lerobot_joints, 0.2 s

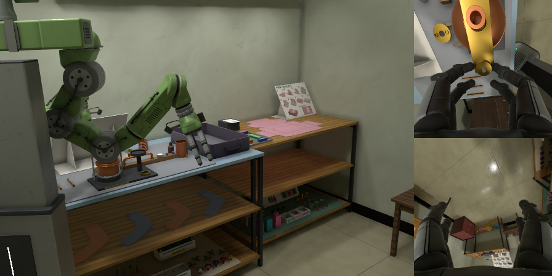R joints 87 -34 79 92 113 157 21, 105 -570 1068, 3 -34 -94, 100 8 0, 126, tips 18 -74 147, 18 74 147, -18 74 147, -18 -74 147. L joints -24 19 49 51 105 165 154, 546 -13 1016, 0 0 -100, -91 -42 0, 30, tips 18 23 147, 18 -24 146, -18 -23 146, -18 23 146. Torso joints 759. Base. Camera -1118 -595 1454, 96 1 -26, 0 -100 -4
{"right_j1.pos": 86.9, "right_j2.pos": -34.5, "right_j3.pos": 78.8, "right_j4.pos": 91.6, "right_j5.pos": 113.2, "right_j6.pos": 156.7, "right_j7.pos": 21.3, "right_grip.pos": 100, "right_thumb_x.pos": 18.4, "right_thumb_y.pos": -73.9, "right_thumb_z.pos": 146.6, "right_index_x.pos": 18.4, "right_index_y.pos": 73.7, "right_index_z.pos": 146.7, "right_middle_x.pos": -18.4, "right_middle_y.pos": 73.7, "right_middle_z.pos": 146.7, "right_ring_x.pos": -18.4, "right_ring_y.pos": -73.7, "right_ring_z.pos": 146.7, "left_j1.pos": -24.3, "left_j2.pos": 19.1, "left_j3.pos": 48.5, "left_j4.pos": 50.6, "left_j5.pos": 104.7, "left_j6.pos": 165.1, "left_j7.pos": 153.7, "left_grip.pos": 24, "left_thumb_x.pos": 18.3, "left_thumb_y.pos": 22.7, "left_thumb_z.pos": 146.6, "left_index_x.pos": 18.4, "left_index_y.pos": -23.7, "left_index_z.pos": 146.3, "left_middle_x.pos": -18.4, "left_middle_y.pos": -22.8, "left_middle_z.pos": 146.4, "left_ring_x.pos": -18.4, "left_ring_y.pos": 22.7, "left_ring_z.pos": 146.5, "t1.pos": 758.8, "forward.pos": 0.0, "left.pos": 0.0, "turn_left.pos": 0.0}

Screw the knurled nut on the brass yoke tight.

{"right_j1.pos": 86.9, "right_j2.pos": -34.5, "right_j3.pos": 78.8, "right_j4.pos": 91.6, "right_j5.pos": 113.2, "right_j6.pos": 156.7, "right_j7.pos": 21.3, "right_grip.pos": 100, "right_thumb_x.pos": 18.4, "right_thumb_y.pos": -73.8, "right_thumb_z.pos": 146.7, "right_index_x.pos": 18.4, "right_index_y.pos": 73.6, "right_index_z.pos": 146.7, "right_middle_x.pos": -18.4, "right_middle_y.pos": 73.6, "right_middle_z.pos": 146.7, "right_ring_x.pos": -18.4, "right_ring_y.pos": -73.6, "right_ring_z.pos": 146.7, "left_j1.pos": -24.2, "left_j2.pos": 19.1, "left_j3.pos": 48.7, "left_j4.pos": 50.4, "left_j5.pos": 104.8, "left_j6.pos": 165.0, "left_j7.pos": 153.2, "left_grip.pos": 19, "left_thumb_x.pos": 18.3, "left_thumb_y.pos": 18.4, "left_thumb_z.pos": 146.6, "left_index_x.pos": 18.4, "left_index_y.pos": -19.7, "left_index_z.pos": 146.3, "left_middle_x.pos": -18.4, "left_middle_y.pos": -18.6, "left_middle_z.pos": 146.4, "left_ring_x.pos": -18.4, "left_ring_y.pos": 18.4, "left_ring_z.pos": 146.4, "t1.pos": 758.8, "forward.pos": 0.0, "left.pos": 0.0, "turn_left.pos": 0.0}
